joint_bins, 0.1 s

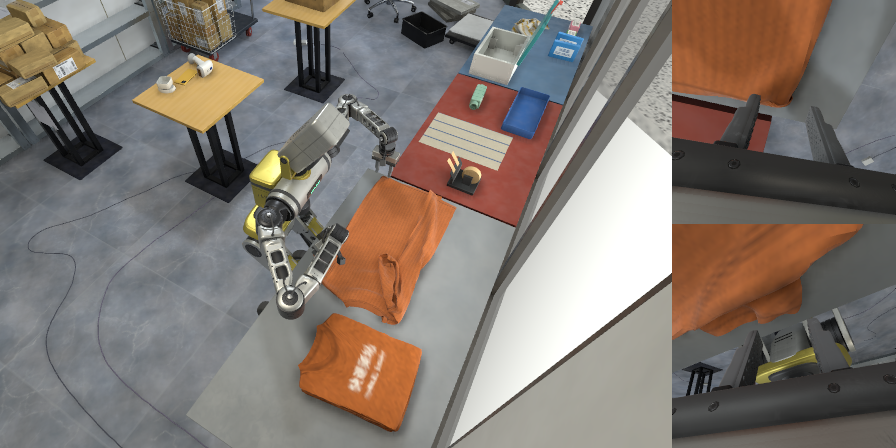R joints 81 50 -84 140 -69 85 109, 190 -117 60, -43 16 -89, -34 -94 0, 49. L joints 109 102 -104 136 -89 96 -58, 257 373 60, 0 0 -100, -100 4 0, 49. Torso joints 283. Base. Camera 622 -901 1391, -26 55 -80, 90 43 1

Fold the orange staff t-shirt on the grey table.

126 128 126 128 124 127 128 115 126 128 127 128 126 126 128 115 128 128 128 128
